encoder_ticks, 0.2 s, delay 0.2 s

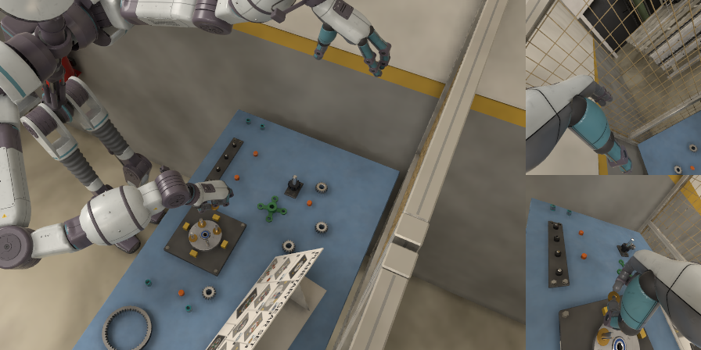R joints 81 43 -67 108 68 -59 2, 683 -44 73, 0 1 -100, 54 84 1, 11, tips 24 35 134, 26 76 136, 9 56 79. L joints 127 8 -35 42 22 -100 15, 951 189 669, 7 17 -98, -98 -15 -10, 119, tips 21 14 152, 30 -130 154, 6 -130 154. Torso joints 484. Camera 1253 -597 1458, -31 45 -84, 83 56 -1
2975,2542,1283,3280,2822,1372,2074,11,24,35,134,26,76,136,9,56,79,3488,2139,1651,2527,2295,908,2220,119,21,14,152,30,-130,154,6,-130,154,484

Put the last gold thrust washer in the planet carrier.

2975,2600,1318,3231,2887,1377,1996,0,24,41,132,28,69,133,9,56,78,3488,2140,1651,2526,2295,908,2220,119,21,14,152,30,-130,154,6,-130,154,484
